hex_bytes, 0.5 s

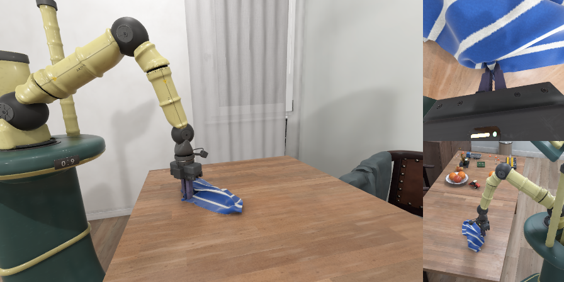R -102 323 624, 0 100 0, 82 0 -58, 7. Camera 339, -1 21 98, 100 5 0

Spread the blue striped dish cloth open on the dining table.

7B28176EF800800800FE0
